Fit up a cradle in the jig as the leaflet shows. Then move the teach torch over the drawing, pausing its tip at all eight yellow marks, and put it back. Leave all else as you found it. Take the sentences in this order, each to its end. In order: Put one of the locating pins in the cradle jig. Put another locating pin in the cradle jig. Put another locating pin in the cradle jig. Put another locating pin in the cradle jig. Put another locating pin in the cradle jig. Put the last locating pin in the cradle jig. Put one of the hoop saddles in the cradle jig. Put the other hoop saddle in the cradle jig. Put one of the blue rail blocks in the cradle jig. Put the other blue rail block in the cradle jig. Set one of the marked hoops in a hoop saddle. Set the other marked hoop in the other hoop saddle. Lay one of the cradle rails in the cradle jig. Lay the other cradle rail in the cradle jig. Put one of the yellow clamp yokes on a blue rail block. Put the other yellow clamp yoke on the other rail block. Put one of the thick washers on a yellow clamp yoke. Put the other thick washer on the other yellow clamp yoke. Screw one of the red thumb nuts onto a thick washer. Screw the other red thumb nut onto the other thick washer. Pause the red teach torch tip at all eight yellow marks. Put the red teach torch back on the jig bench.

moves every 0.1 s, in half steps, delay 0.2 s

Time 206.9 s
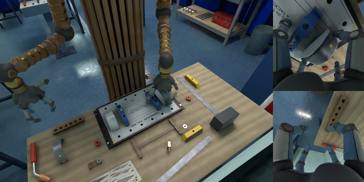C548 R356666370500600500506500400095t500443679i557500678m501558678r443500679e384603469 L532694411499600499453501588127t500574679i617500676m500428679r379500675e540601513

hold
hold
hold
hold
hold
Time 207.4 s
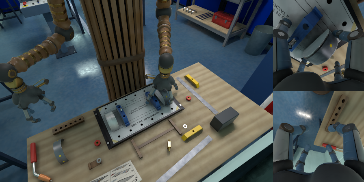C548 R356666370500600500506500400095t500443679i557500678m500558678r443500679e384603469 L532693411499600499453501588127t500574679i617500676m500428679r379500675e540601513

Rt500496501i506500502m499503501r494500502
Rt500483504i528500504m499517504r475500503
Rt500468504i562500495m500531504r438500495
Rt500461500i575500480m500537500r425500480
Rt500465496i548500483m500535496r451500483
Rt500480496i522500487r477500487
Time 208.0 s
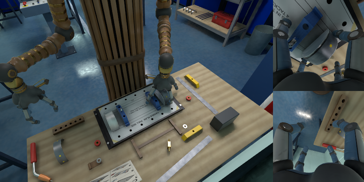C548 R356666370500600500506500400144t500417683i603500680m500581683r398500681e384603469 L532693411499600499453501588127t500574679i617500676m500428679r379500675e540601513

Ri513500490r488500491
Rt500498499r490500492
hold
R502498499t500505500m500497500 L502500500t500477497m499533494r501500500
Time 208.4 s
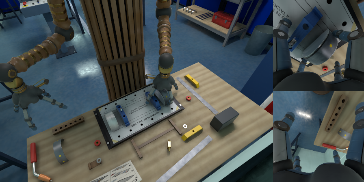C548 R356666370500600500506500400195t500391679i643500660m500609679r358500661e384603469 L532693411499600499453501588127t500574679i617500676m500428679r379500675e540601513

R515502481500496500500t500513500m500492500 Lt500491499i499500500m500513499
R531506456500490500500t500512500m500488500 Lt500501500i500499500m500499500r499500500
R545512430500482500500t500509500m500488500 Lt500501500i501500500
R553516412500474500500t500505500m500489500 Lt500501500m500499500
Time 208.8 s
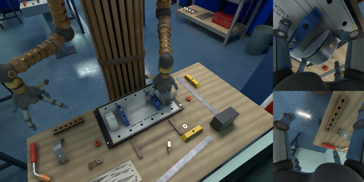C548 R357666368500600500507500400188t500397679i646500657m500605679r354500657e385604468 L532693411499600499453501588128t500575679i617500676m500428679r381500676e540601513

R560518403500470502500t500504500m500488500 Lt500502500i499500500m500498500
R564518402498468501500t500505500m500495500 Lt500505500i502500499m500494500r498500498
R563518404498470501500t500507500m500495500 Lt500510500i515500491m500489500r489500493
R562516410498474501500t500499500m500497500 L501498502t500509500i516500491m500491500r482500488
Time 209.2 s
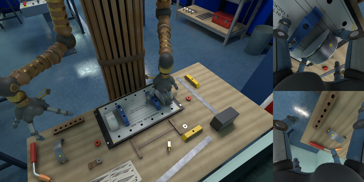C548 R368670350501600501525500403162t500407679i646500658m500589679r354500657e391609450 L532693411500600499453501588132t500577679i618500676m500426679r379500675e540601513

R552512426498480501500t500505501i498500502m500484501r503500502 L501476502i521500486r482500487
R537506445500486502500t500501500i499500500m500499500r500501500 L501450502t500501500i515500489r487500490
R519502470t500504499r499500499 L501424504t500498500r492500493
R504500491497498503500i502500498 L507412506502498500500t500497500i504500496
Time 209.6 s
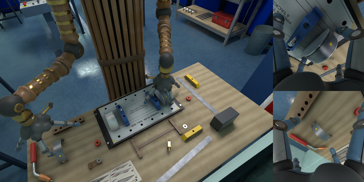C548 R383674329501600500545500411146t500413680i645500658m500578680r356500659e412611426 L532690410499600499453501588153t500588679i639500663m500415679r361500663e540600514

L538428513502488500500i502500498r498500498
R499498504 L575454522500478498500r498500499
Ri505500496m500501500 L601474525500470498500e490492516
L609484525502466500500i501500500e488498507
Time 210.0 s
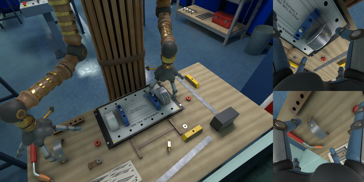C548 R384674326500600500547500412149t500415679i643500661m500584679r354500658e412611426 L538674412499600499447501585150t500585679i645500658m500415679r355500658e538598518

Ri502500498 L611488526502462500500e482502500
L611488526500460498500
L611488528500460498500
L612490530500460498500
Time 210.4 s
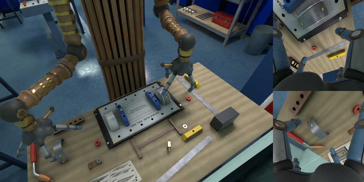C548 R384674326500600500547500412149t500415679i646500657m500584679r354500657e412610426 L562670418499600500426500568150t500585679i647500657m500415679r354500657e534598518

L611490528500460498500
L609488525500462498500
L605490524500468498500e505520452
L601492525503472497500e512520449
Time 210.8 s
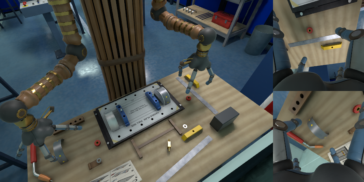C548 R384674326500600500547500412149t500415679i646500658m500584679r354500657e412610426 L587668424499600499409499542150t500585679i646500658m500415679r354500657e531602510

L586492520501478496500
L566492515500484498500
L537494511
hold
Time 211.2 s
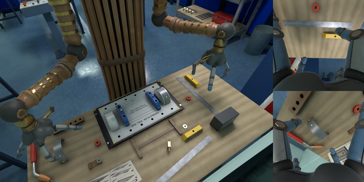C548 R384674326500600500547500412149t500415679i646500658m500584679r354500657e412611426 L608666428499600499403499523150t500585679i646500658m500415679r354500658e533607499

hold
hold
L500498502500500498500
L500500500
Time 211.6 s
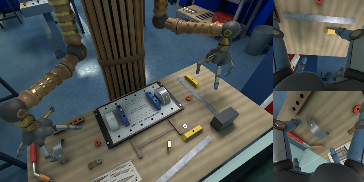C548 R384674326500600500547500412149t500415679i646500658m500584679r354500657e412611426 L611666429500600500402500521150t500585679i646500658m500415679r354500658e533607498

hold
R498500501
hold
hold
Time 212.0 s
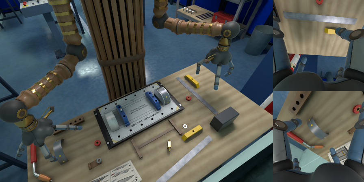C548 R384674326500600500547500412149t500415679i646500658m500584679r354500657e412611426 L611666429500600500402500521150t500585679i646500658m500415679r354500658e533607498

hold
R500518502
R500542502
R500556502
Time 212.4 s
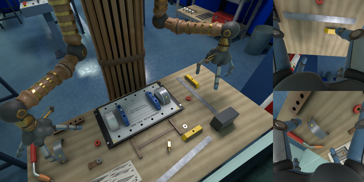C548 R384676326500600500547500412149t500415679i646500657m500584679r354500657e412611426 L611666429500600500402500521150t500585679i646500658m500415679r354500658e533607498

R500562500
R501562502
R501556504
R499546504
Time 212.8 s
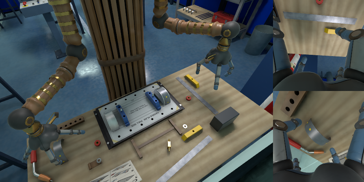C548 R384690326500600500547500412149t500415679i646500657m500584679r354500657e413610425 L611666429500600500402500521150t500585679i646500658m500415679r354500658e533607498

R497534503
R498518501
hold
hold
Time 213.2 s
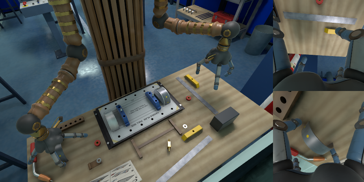C548 R384698326500600500547500412149t500415679i646500657m500584679r354500657e413610425 L611666429500600500402500521150t500585679i646500658m500415679r354500658e533607498

hold
R501502502
R502504500500498498500
R502504500
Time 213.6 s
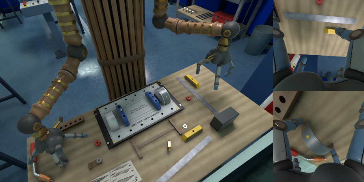C548 R384698326500600500547500412149t500415679i646500657m500584679r354500657e413610425 L611666429500600500402500521150t500585679i646500658m500415679r354500658e533607498

R502504500
hold
hold
hold
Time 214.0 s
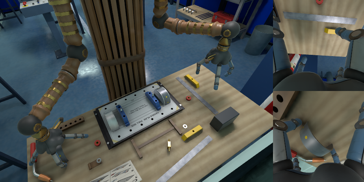C548 R385699326501600500548500412149t500415679i646500657m500584679r354500657e414610424 L611666429500600500402500521150t500585679i646500658m500415679r354500658e533607498

hold
Rt500503500m500498500
Rt500505500m500495500
hold
Rt500503500m500495500
Rm500495500
Rt500502500m500495500
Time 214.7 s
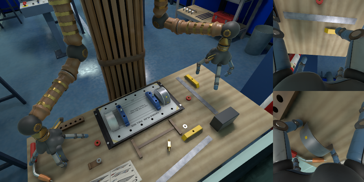C548 R385699326500600500548500412141t500420679i646500657m500580679r354500657e414610424 L611666429500600500402500521150t500585679i646500658m500415679r354500658e533607498

Rt500502500m500495500
Rt500503500m500495500
Rt500503500m500501500
Rt500504500m500501500
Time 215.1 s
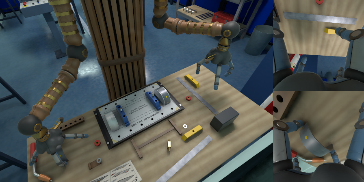C548 R385699326500600500548500412134t500422679i646500657m500576679r354500657e414610424 L611666429500600500402500521150t500585679i646500658m500415679r354500658e533607498

Rt500501500m500498500
Rt500510500i496500503m500483499r504500503
Rt500520498i493500506m500469496r507500506
Rt500528496i492500506m500460492r508500506
Ri492500506m500462492r508500506
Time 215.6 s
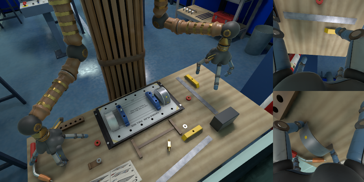C548 R385699326500600500548500412128t500426679i642500660m500573679r357500660e414610424 L611666429500600500402500521150t500585679i646500658m500415679r354500658e533607498

R499498504t500529495i492500506m500460491r508500506
R499486504i492500505r508500506
R500472502i492500505r508500505
R500458502i492500505r508499505
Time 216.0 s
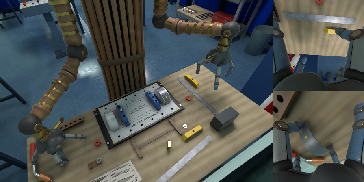C548 R385698326500600500548500412127t500426679i632500668m500573679r366501667e413610425 L611666429500600500402500521150t500585679i646500658m500415679r354500658e533607498

R500444502i492500505r508500505
R505430503i491500505r508500505
R510424509i492500504r509500505
R521422517
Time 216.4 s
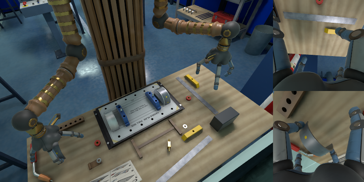C548 R385686326500600500548500412127t500426679i622500674m500573679r376500673e411611427 L611666429500600500402500521150t500585679i646500658m500415679r354500658e533607498

R533424524i496500502r505500502
R550432534e459500536
R564444542
R574462546
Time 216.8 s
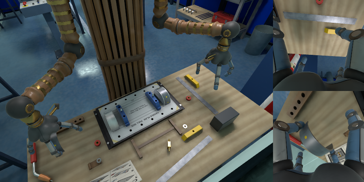C548 R391672330500600499547499412127t500426679i617500677m500573679r383500676e407611432 L611666429500600500402500521150t500585679i646500658m500415679r354500658e533607498

R577478547
R579490549
R580496552
R580498554
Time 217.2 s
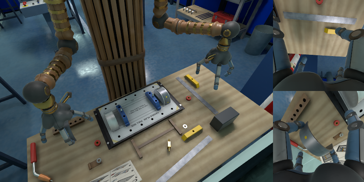C548 R407665340499600499547499412127t500426679i616500677m500573679r384500677e396610441 L611666429500600500402500521150t500585679i646500658m500415679r354500658e533607498

R580498555
R578500555
R576502553
R577510551e487496505
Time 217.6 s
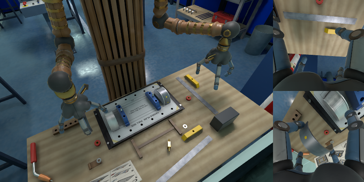C548 R425664352500600499547500412127t500426679i616500677m500573679r384500677e389609448 L611666429500600500402500521150t500585679i646500658m500415679r354500658e533607498

R573522548
R566536544
R556548540
R538556529
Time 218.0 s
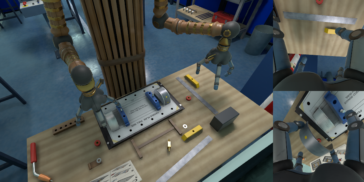C548 R443670364500600500547500412127t500426679i616500677m500573679r384500677e386608450 L611666429500600500402500521150t500585679i646500658m500415679r354500658e533607498

R523556516
R510550509
R503540505
R500522502
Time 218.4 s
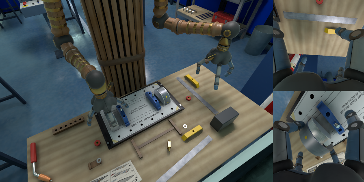C548 R450682368500600500548500412127t500426679i616500677m500573679r384500677e387608450 L611666429500600500402500521150t500585679i646500658m500415679r354500658e533607498

hold
hold
hold
hold
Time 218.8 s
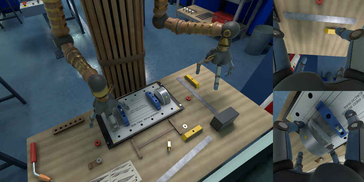C548 R450685368500600500548500412127t500426679i616500677m500573679r384500677e387608450 L611666429500600500402500521150t500585679i646500658m500415679r354500658e533607498

R499498498
R501502496498498500500
R500506498
R500508502
R498508501
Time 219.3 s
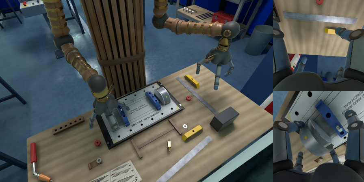C548 R450686367501600499548499412127t500426679i616500677m500573679r384500677e387608450 L611666429500600500402500521150t500585679i646500658m500415679r354500658e533607498

R498508501
R500508500
R500506500
R498506501
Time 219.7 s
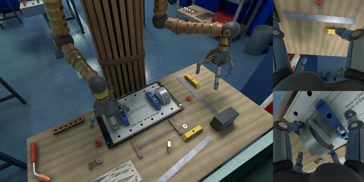C548 R450689367501600499548499412127t500426679i616500677m500573679r384500677e387608450 L611666429500600500402500521150t500585679i646500658m500415679r354500658e533607498

R497508503
R498508501
R498508501
R498508501
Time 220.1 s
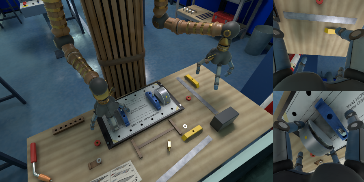C548 R450691367500600499548499412127t500426679i616500677m500573679r384500677e388608450 L611666429500600500402500521150t500585679i646500658m500415679r354500658e533607498

R498508501
R500506502
R500508500
R498508500
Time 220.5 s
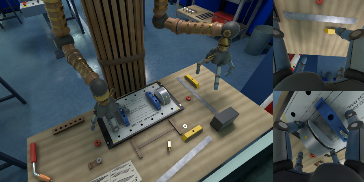C548 R450693367500600499548499412127t500426679i616500677m500573679r384500677e388608450 L611666429500600500402500521150t500585679i646500658m500415679r354500658e533607498

R498496501
hold
hold
hold
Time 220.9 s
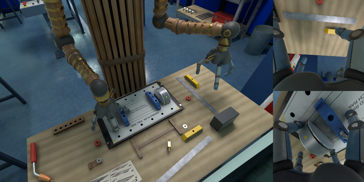C548 R450693367501600499548499412127t500426679i616500677m500573679r384500677e388608450 L611666429500600500402500521150t500585679i646500658m500415679r354500658e533607498

hold
hold
hold
Lt500503500m500497500
Lt500511501m500489501
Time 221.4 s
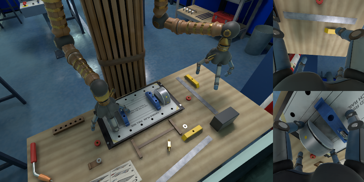C548 R450693367500600499548499412127t500426679i616500677m500573679r384500677e388608450 L611666429500600500402500521150t500585679i646500658m500415679r354500658e533607498

Lt500516501m500481501
Lt500519500m500480500
Lt500511500m500487499
Lt500508499
Lt500505499
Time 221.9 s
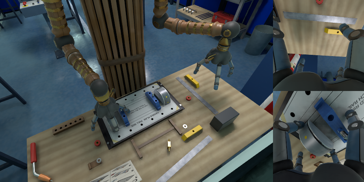C548 R450693367500600499548499412127t500426679i616500677m500573679r384500677e388608450 L611666429500600500402500521193t500606680i646500658m500393680r354500658e533607498

Lt500502499
R498500500t500523496m501467494r501500500 Lt500494500m500502500
Rt500509499m500487499 Lt500488500m500508500
Rt500499500i499500500m500501500r499500500 Lt500488500m500511500
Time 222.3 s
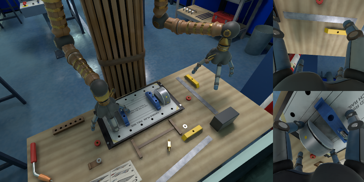C548 R450693367500600499548499412127t500426679i616500677m500573679r384500677e388608450 L611666429500600500402500521195t500610679i646500658m500391679r354500658e533607498

Rt500499500i500501500m500501500r499500500 Lt500491499m500511499
Rt500499500i500501500m500502500 Lt500494499m500510499
Rt500499500i500500501m500502500 Lt500495500m500511500
Rt500498501i499500500m500503500 Lt500495500m500512500
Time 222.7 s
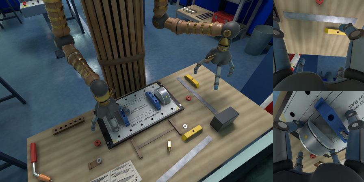C548 R450693367501600499548499413131t500424679i616500677m500574679r383500677e388608450 L611666429500600500402500521172t500595679i646500658m500404679r354500658e533607498

Rt500498501m500503500 Lt500493500m500512500
Lt500492500m500512500
Rt500501500 Lt500492500m500512500
Rt500503499i499500501 Lt500493500m500512500
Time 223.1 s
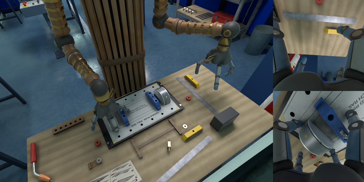C548 R450693367500600499548499413136t500421680i616500677m500577679r383500677e388608450 L611666429500600500402500521149t500588679i646500658m500419679r354500658e533607498

Rt500504499 Lt500492500m500512500
Rt500504499 Lt500492500m500512500
Rt500504500i499500501 Lt500491500m500512500
Rt500504500 Lt500492500m500512500
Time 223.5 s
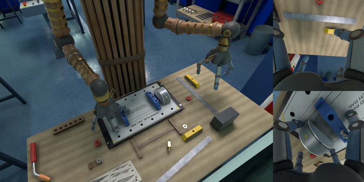C548 R450693367501600499548499413134t500424679i616500677m500578679r383500677e388608450 L611666429500600500402500521124t500577679i646500658m500433679r354500658e533607498

Rt500505499 Lt500489500m500512500
Rt500505499 Lt500488500m500512499
Rt500505499 Lt500488500m500512495
Rt500505499 Lt500488500m500512490
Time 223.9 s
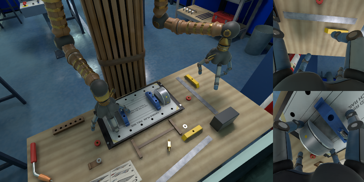C548 R450693367500600499548499412133t500425679i617500677m500578679r383500677e388608450 L611666429500600500402500521101t500567679i646500658m500446679r354500658e533607498

Rt500505499i498499501 Lt500488500m500511488
Rt500506499 Lt500488496m500505493
Rt500507499 Lt500488491m500504494
Lt500489488m500504496
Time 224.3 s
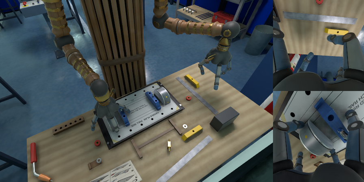C548 R450693367500600499548499412132t500426678i617500677m500578679r383500677e388608450 L611666429500600500402500521065t500549679i646500658m500464667r354500658e533607498

Rt500507500 Lt500490490m499500500
Lt500494498i499500501m500506496r502500502
Rt500507499 Lt500503503i500500499m500502499r500499500
Rt500508499 Lt500501499r500500499
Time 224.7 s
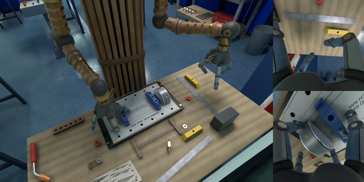C548 R450693367500600499548499412130t500427678i617500677m500578679r383500677e388608450 L611666429500600500402500521049t500535666i646500658m500467664r354500658e533607498

Lt500498495i501500499
Ri497499501 Lt500496497i502500498m500505498r499500499
Rt500508499 Lt500492495i499500500m500513493r501500501
Lt500501499i504500497m500499500r496500496
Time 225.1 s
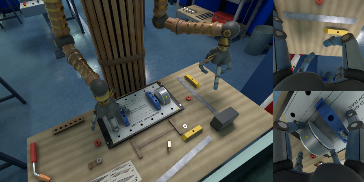C548 R450693367500600500548499412130t500428678i617500677m500578679r383500677e388608450 L611666429500600500402500521045t500533664i642500661m500469662r358500661e533607498

Ri499500500 Lt500501500i503500497m500494503
Rt500509499 Li503500497
Li505500496r497500497
Li505500496r497500497
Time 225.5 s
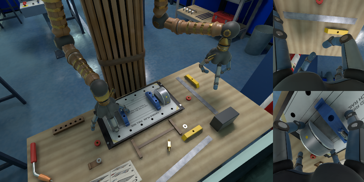C548 R450693368500600500548499412129t500429678i615500677m500578679r383500677e388608450 L611666429500600500402500521042t500532663i641500662m500470662r359500662e533607498

Lr497500497
R500496498 Li504500496r494500494
R499474498i501500500
R499448496
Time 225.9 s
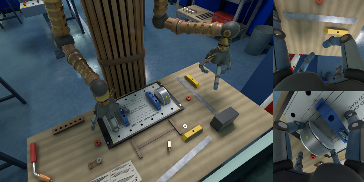C548 R450693368500600500548499412129t500429678i614500677m500578679r383500677e388608450 L611666429500600500402500521043t500531663i644500660m500469663r361500664e533607498

R499424498i501500500
R492412500500502500500t500502500i501500500
R456430504502512500500t500489502i514500493m500505500r487500493
R416460507502520500500t500483502i519500489m500507500r481500489
